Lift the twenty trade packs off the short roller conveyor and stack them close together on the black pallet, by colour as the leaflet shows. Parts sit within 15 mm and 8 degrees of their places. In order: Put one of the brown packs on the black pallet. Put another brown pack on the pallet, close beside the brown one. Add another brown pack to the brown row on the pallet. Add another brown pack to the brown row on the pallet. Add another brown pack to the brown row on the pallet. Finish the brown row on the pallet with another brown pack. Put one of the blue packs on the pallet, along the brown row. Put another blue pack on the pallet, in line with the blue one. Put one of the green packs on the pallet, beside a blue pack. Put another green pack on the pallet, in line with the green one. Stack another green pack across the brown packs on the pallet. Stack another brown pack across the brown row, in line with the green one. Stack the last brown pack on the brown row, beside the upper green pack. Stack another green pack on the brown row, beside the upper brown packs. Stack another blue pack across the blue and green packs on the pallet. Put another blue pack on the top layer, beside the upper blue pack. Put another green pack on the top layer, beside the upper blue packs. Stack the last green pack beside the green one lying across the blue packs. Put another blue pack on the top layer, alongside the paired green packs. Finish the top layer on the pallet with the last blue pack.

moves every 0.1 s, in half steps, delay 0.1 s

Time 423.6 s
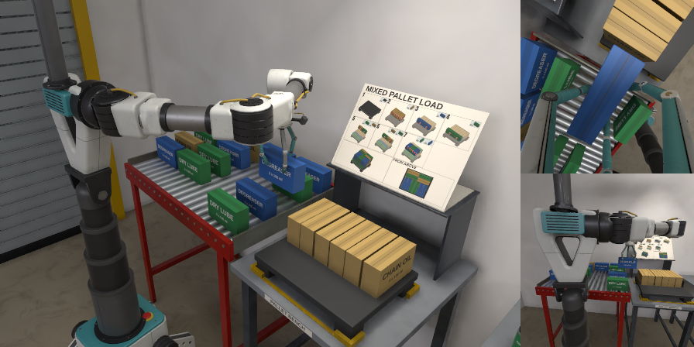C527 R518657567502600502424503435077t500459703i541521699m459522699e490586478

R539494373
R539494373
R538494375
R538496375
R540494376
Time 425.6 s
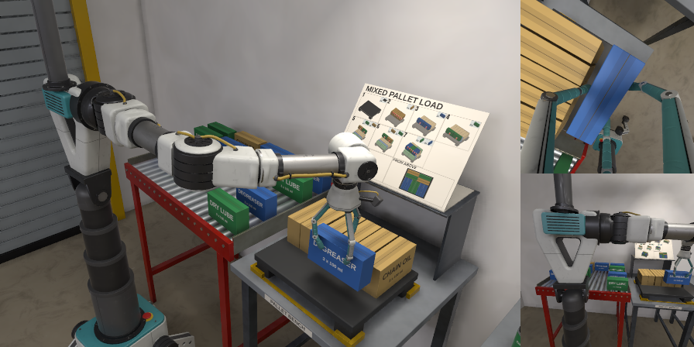C527 R553677471501600502424502435077t500458703i541521699m460522699e466591444

R498524489
hold
hold
hold
hold
hold
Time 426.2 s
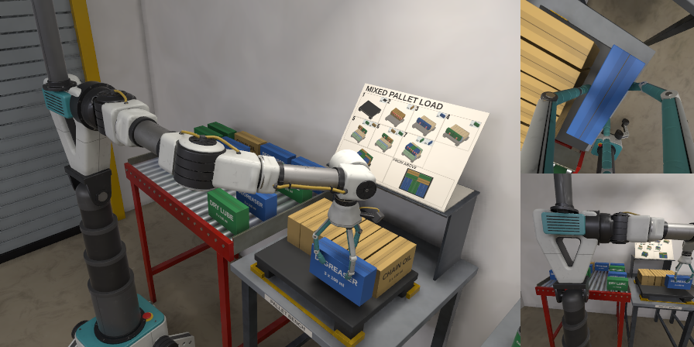C527 R553682469502600502424503435077t500458703i541521699m459522699e466592444

R495492503
Re502522502
R495494503
Re502522502
Re502522502
Re502522502
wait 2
R497504505500500498500
R498516510
R498530510
R499536506
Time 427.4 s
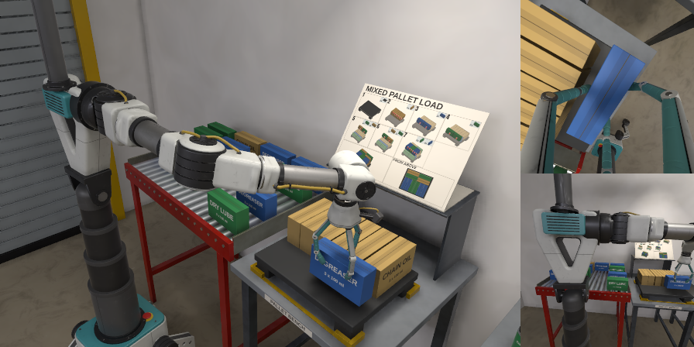C527 R554684471503600502424503435077t500458703i541521699m459522699e467592445

R497532504
R496524501
R496510499
hold
hold
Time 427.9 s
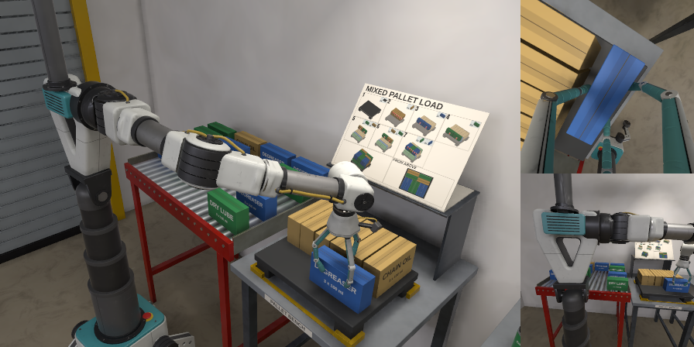C527 R554691471503600502424503435077t500458703i541521699m459522699e468592446

hold
Rt500501500i517510500m483510500
Rt500499500
Rt500499500i517509499m483509499
R496498501498500500500t500499500i517510498m483510498
Rt500501500i510506499m490506499
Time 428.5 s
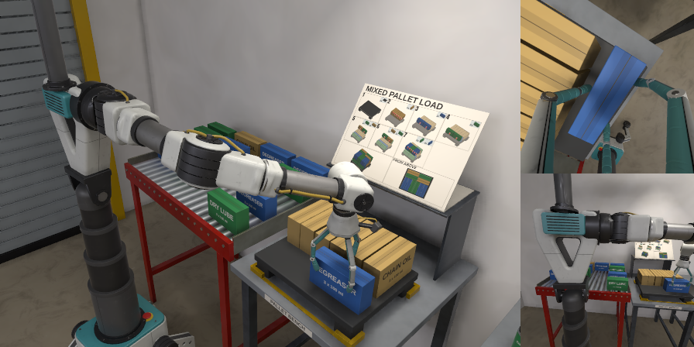C527 R554691471503600502424503435103t500458703i558531699m442532699e468592446

Rt500501500i507504500m494504500
Ri503502501m497502501
Ri503502501
Ri504502501m496502501
Ri504503501m496502501
Ri505503500m495503500
Ri504502500m496503500
hold
R496496501502500498500m498501500
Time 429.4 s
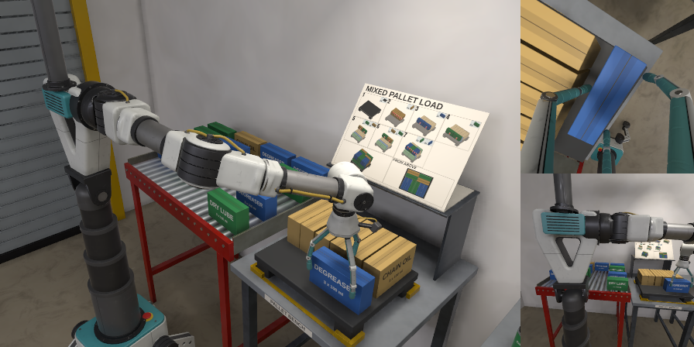C527 R554691471503600501424503435130t500458703i576541700m425542700e468592446

R494488499508500491500
R492478498516500481500
R489474494524500472500i500501500
R489478496529500467500i500502500m500501500
R489488496532500464500e417526446
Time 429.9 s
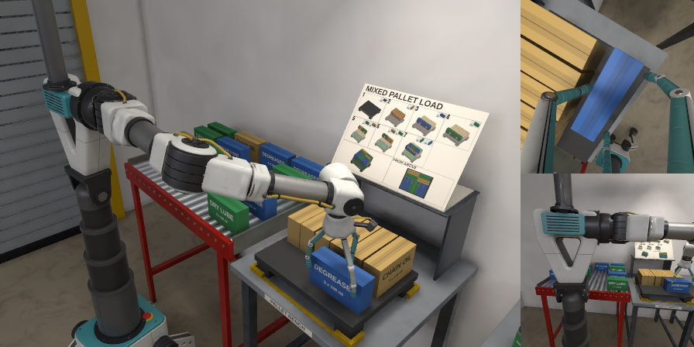C527 R554688471517598513426521437131t500459703i576542700m424543700e458591437

R492494498534500464500
R493498496534500464500
R496500499532500466500
R504500509522500474500
R516500520513498484500
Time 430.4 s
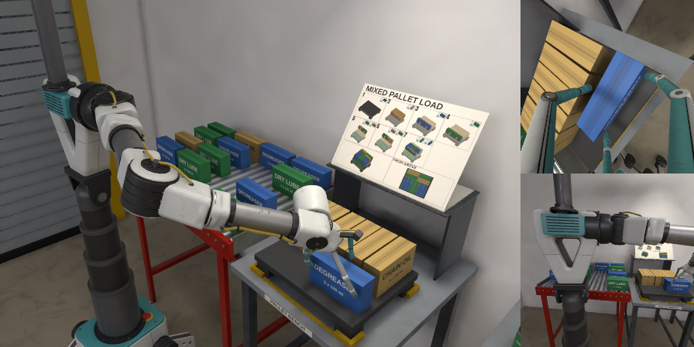C527 R555687472540585534435553445132t500459703i576543700m424543699e441600428

R525498526
R527498526i499500500
R516496520i499499500m501499501
Ri498499500m501498501
R492494498i498498500m502497501
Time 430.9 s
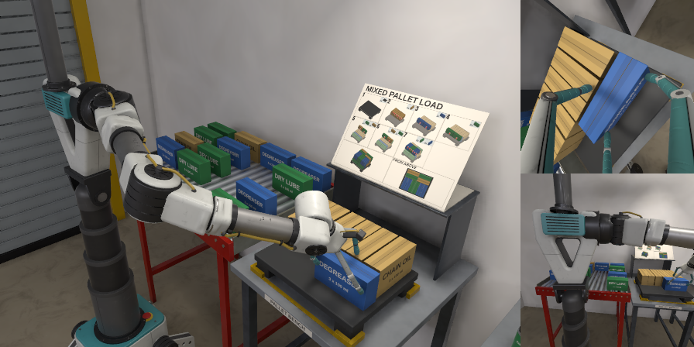C527 R560687476542583537437556446132t500459703i576544699m424544700e444601430

R486492491
R486492491i500498500m502497500
Ri501500500m500501499
Ri501501500m499502499
hold
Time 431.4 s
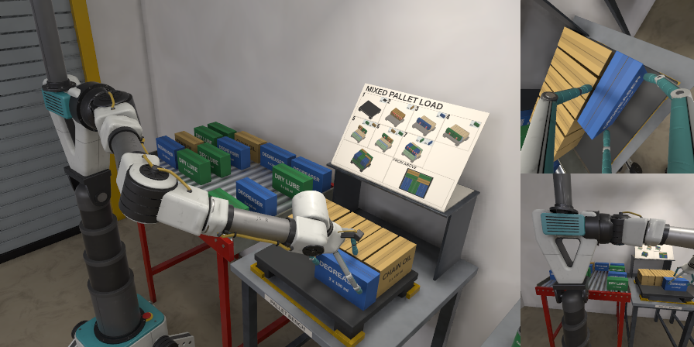C527 R558686475542583537437556446130t500459703i575543699m425543699e442601429

Ri501501500m499501500
hold
hold
hold
R500498502
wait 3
R493480496t500484496i497499500m503499500e498506500
R489462494i492496500m507496500e493498496
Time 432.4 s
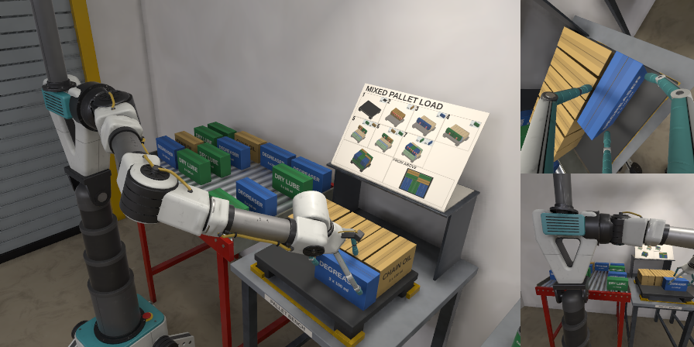C527 R558686475542583537437556446132t500458703i576544699m425544699e442601429

R480444500495502503500i489494500m510494500e491482494
R473434513492502507500i490494500m510494500
R463440539487500516500i490494500m510494500
R458454565481500523500i489494500m511494500
R454472591475500530500i489494500m510494500e567448532
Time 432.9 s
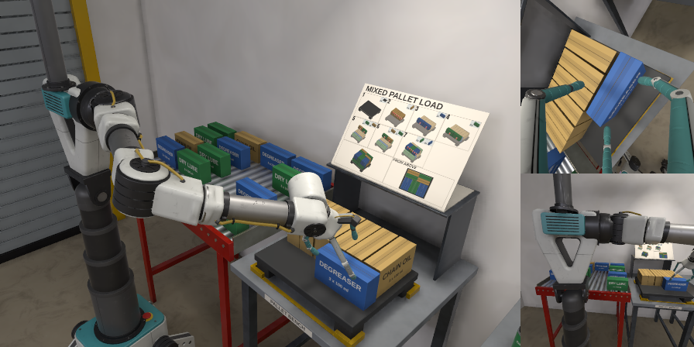C527 R553675477538587532434550444119t500443700i561535699m439535699e442592428

R452486604470500535500t500501500i499499500m501499500e583464544
R450496610470500537500t500509500i491494501m509495501e596482557
R448500610470500535500t500499500i498498500m502499500e597492563
R446502609471500533500t500498500i496498500m504498500e598506570
R444502611473500529500i500500499m501499500
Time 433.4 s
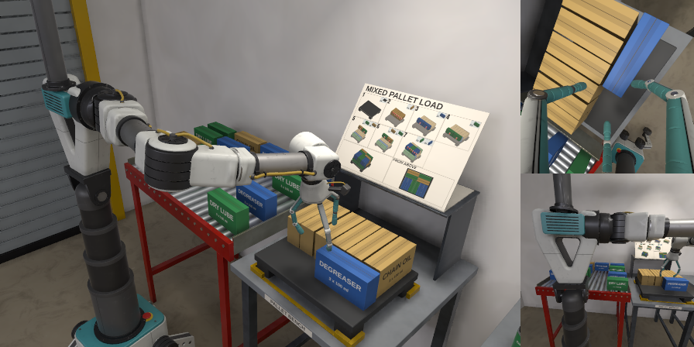C527 R541674498515598513425520437101t500446700i550529700m449529700e460587439

R444502613481500523500i499500500
R439504614487500516500m501499500
R435504615
R433502615497502504500
R433502615
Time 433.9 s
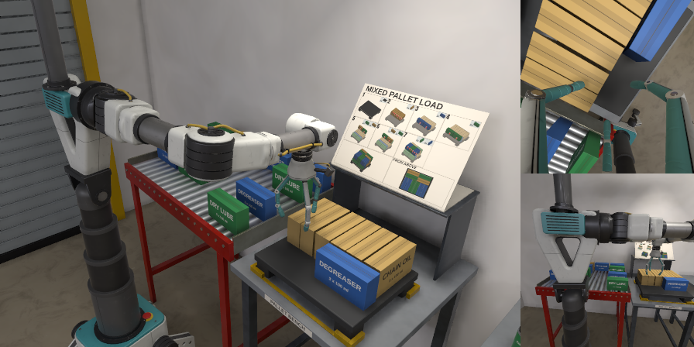C527 R528675522502600500424502435102t500443700i550529700m450528700e474590452

R433504615
R431504616
R433504617
R431504614
R433504615502502500500
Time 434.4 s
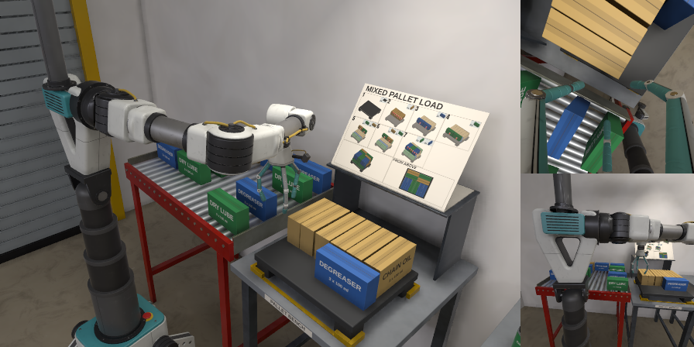C527 R513677547502600500423501436102t500443700i550529700m450529700e484593466

R433504615
R433504615e542512593
R434504611
R437502605
R447502587500502500500
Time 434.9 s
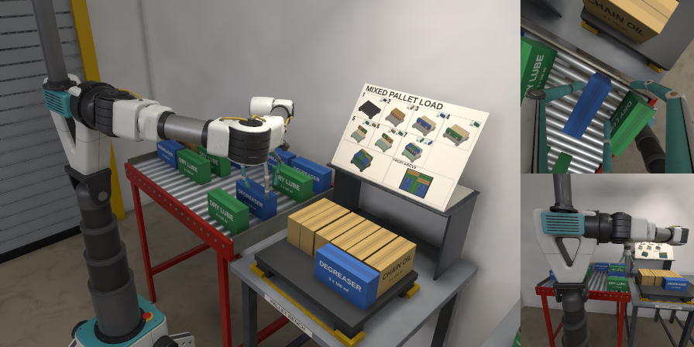C527 R499678573502600501423502437102t500443700i550529700m450528700e493596486

R457502567
R475500540
hold
R495498503
hold
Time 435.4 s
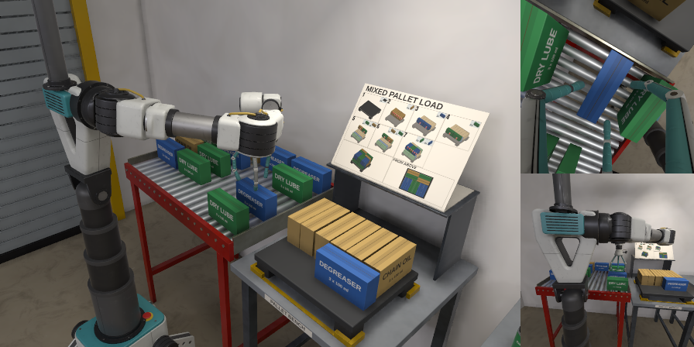C527 R493679584502600500422501437102t500443700i550529700m450529700e495598495

hold
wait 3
R496498497
hold
hold
hold
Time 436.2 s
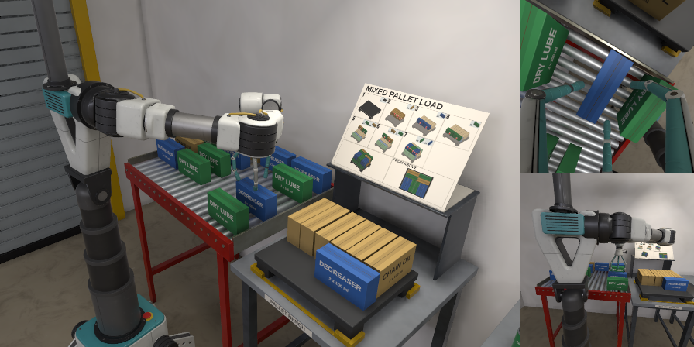C527 R493679583502600501422502437102t500443700i550529700m450529700e495598495

R496518501
R496538499
R496558499
R498564500
R500556502
R501544504
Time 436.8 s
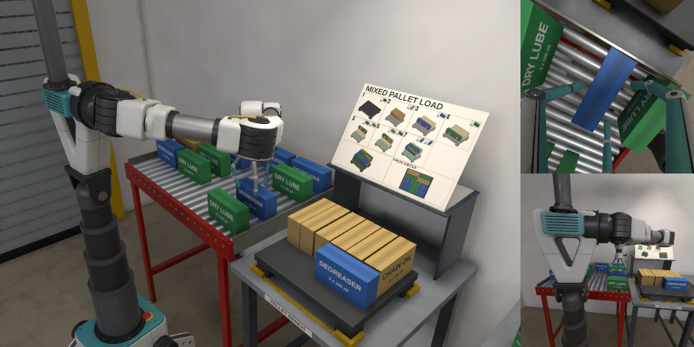C527 R493689583501600500422501437102t500443700i550529700m450529700e495602496

R501524504
hold
R498500500
hold
hold
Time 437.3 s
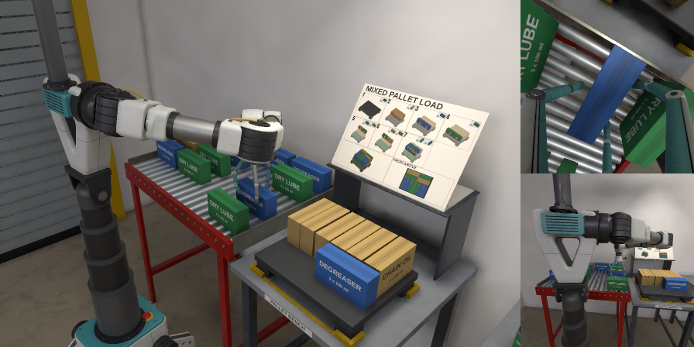C527 R493694584501600500422501437102t500443700i550529700m450529700e495603497

Rt500517500i491494500m509495500
Rt500512502
Rt500511502
Rt500509502
Rt500512501i499500500
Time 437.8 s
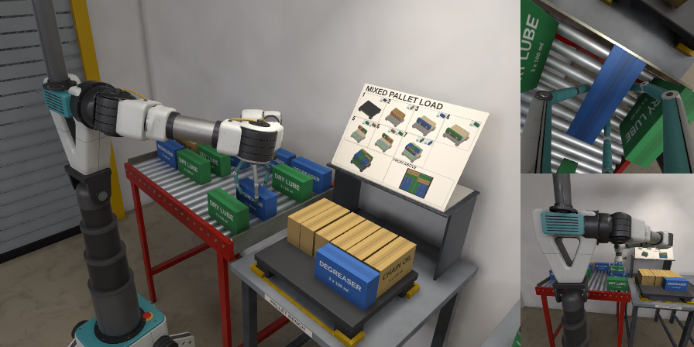C527 R493694584502600501422502437080t500456701i541524700m458524700e495603497

Rt500514500
Rt500512499m501498499
Ri498496500m502495499
Ri498492499m503492499
Ri498490499m503490499
Ri497487499m504487499
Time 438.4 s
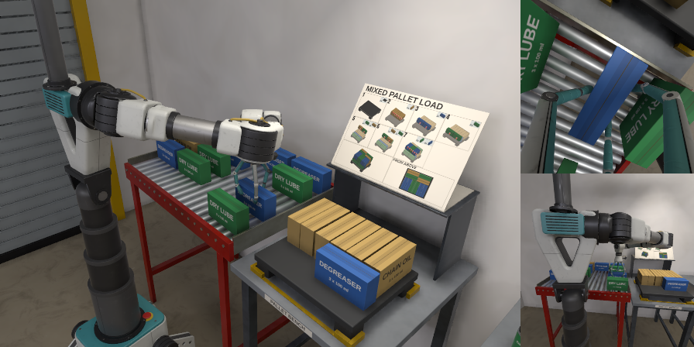C527 R493694584502600501422502437077t500461703i541525699m459525699e495603496

Ri497486499m505486499
hold
R498494502
R500470502
R498440502
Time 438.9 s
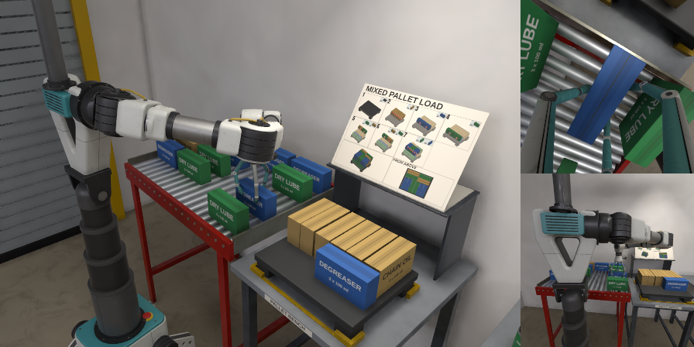C527 R493693584501600500422501437077t500458703i541521699m460522699e495603496

R498412502
R494402499e501466486
R496426499e501474488
Re500486492
R496486499
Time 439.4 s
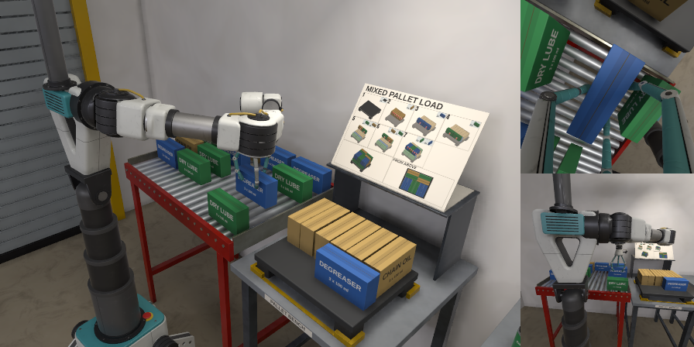C527 R493678584502600501422502437077t500458703i541521699m460521699e495598495

hold
R496494501
R496492497
R501482484
R505470464
R510452441
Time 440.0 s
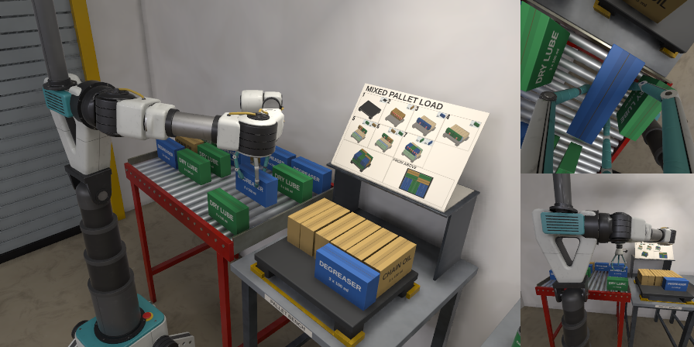C527 R494676581501600500422501437077t500458703i541521699m460521699e495597492

R513438421
R518428406500498498500
R519424398
R520430394
R523440392
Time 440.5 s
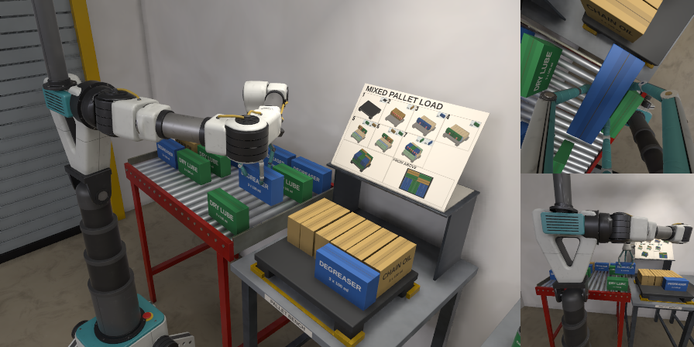C527 R499662561502600501423503437077t500458703i541521699m460521699e488592472

R526456387500500500500
R529474383
R531488380
R533498380e429496411
R534514387498498498500
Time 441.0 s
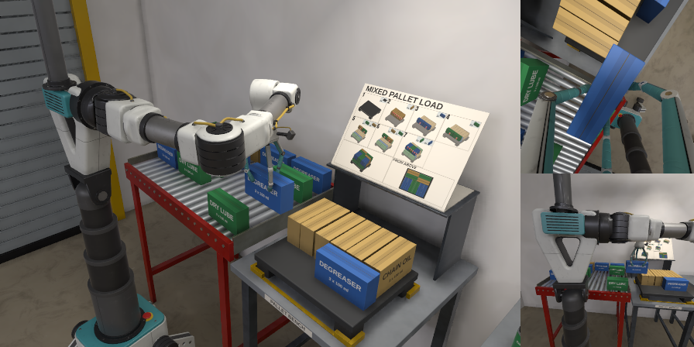C527 R506657536502600501423503437077t500458703i541521699m460521699e473589451

R534532395
R534556407
R536574418500500498500
R538584428501500496500
R540584435e481504484
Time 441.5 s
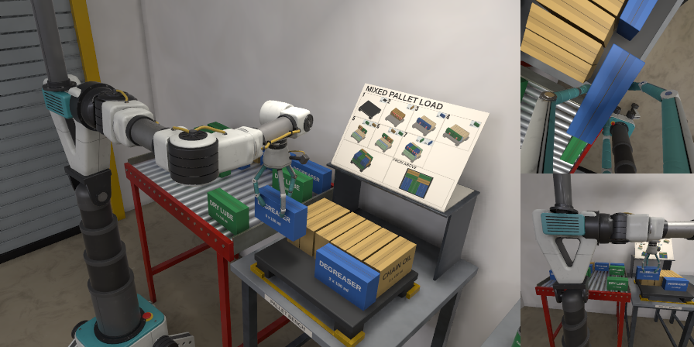C527 R514671515503600501423503436077t500458703i541521699m460521699e462588441

R537570451
R530552465
R516528481500498498500
hold
R498498498
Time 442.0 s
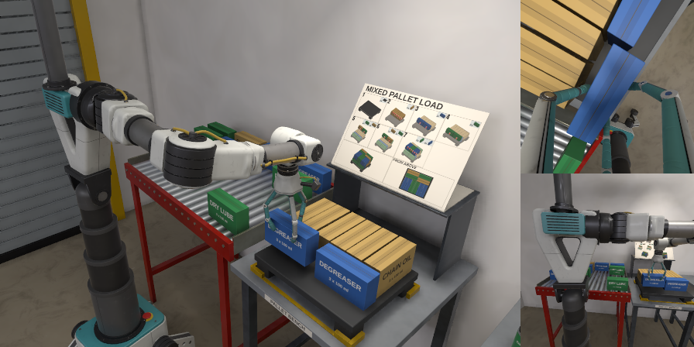C527 R521682508504600502424504435077t500458703i541521699m460521699e462588440

hold
hold
R505500497
R509506494500502498500
R512516492
R509522494
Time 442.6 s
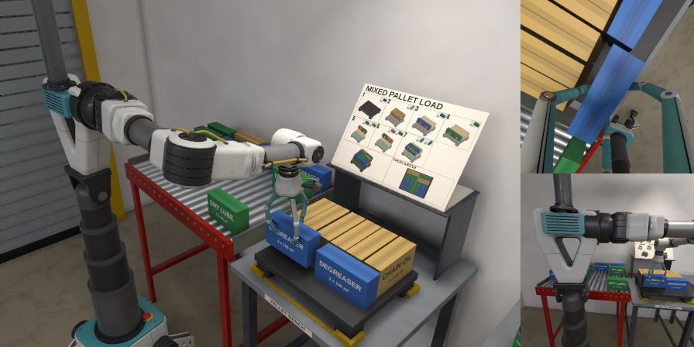C527 R522683507505600502424504436077t500458703i541521699m460521699e462588441

R505528497
R500528498
R498524500
R496516499
hold
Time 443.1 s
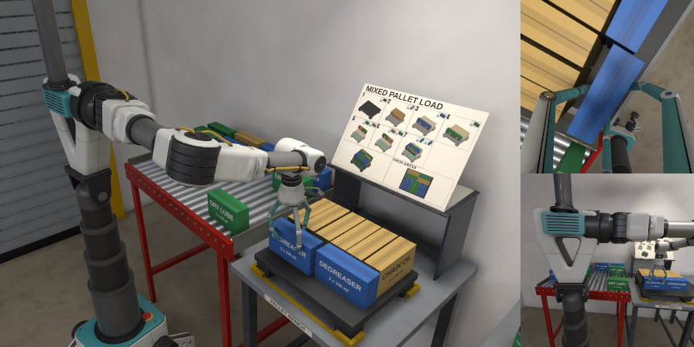C527 R524690506505600502423505436077t500458703i541521699m460521699e464589442

R496500501
hold
hold
hold
Rt500501500i512507500m488507500
Rt500501500i517510500m483510500
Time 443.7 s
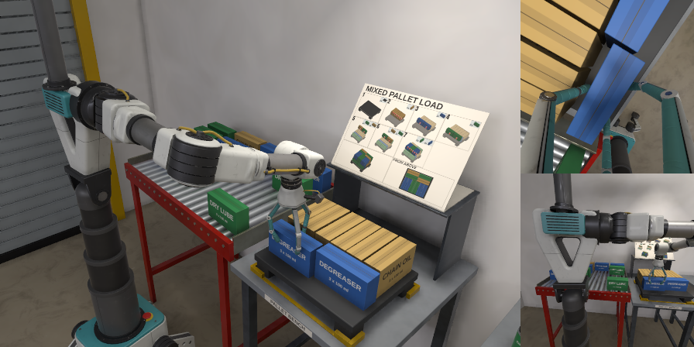C527 R524691506505600502423505436078t500458703i542521700m459522699e464589442

Rt500501500
R496498499t500500499i517510498m483510498
Rt500501500i511507499m489507499
Rt500501500i508505500m492504500
Ri504502501m496502501
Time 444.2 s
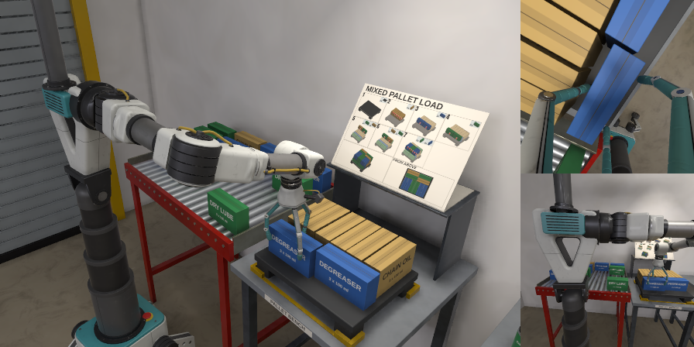C527 R524691506505600502423505436118t500457703i568536699m433536699e464589442

Rt500501500i504502501m497502501
Ri504502501m496502501
Ri505503501m496503501
Ri505503500m495503500
Ri504502500m495503500
hold
R496496499502500498500
R496488499508500491500
R495480497516500483500
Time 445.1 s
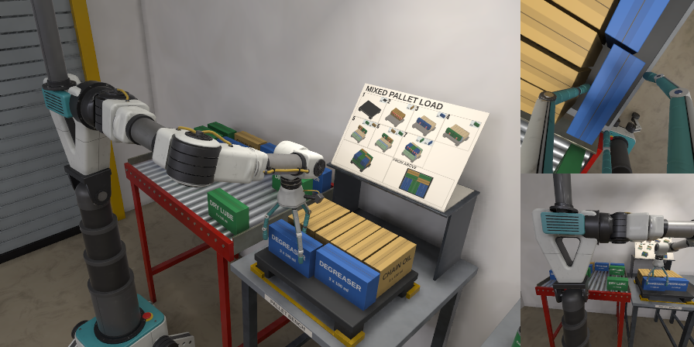C527 R524691506506600503424507436132t500457703i576541700m424542700e463588441

R493476496524500474500
R491480496529498469500e418496444
R491486496532498466500e410502444
R491494496532498464500i500501500e410508450
R493498496532500466500i500502500m500501500e415514458
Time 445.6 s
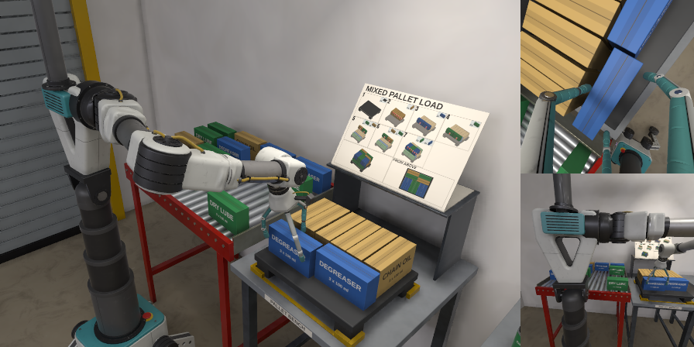C527 R524687507528593523429536440131t500457703i576541700m424542700e446587430

R496500499529500467500
R507500508521500476500i499502500
R517500518513500486500m500501500
R525498526
R525498526
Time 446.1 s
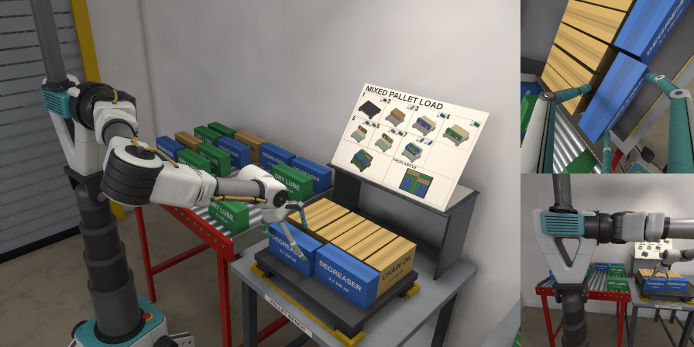C527 R527687509542583536436555446133t500457703i576544700m424544700e438590426

R518498520
R506498509i500498499m501498500
R494494499
R485492493i500497499m501497500
R485492493i500499500
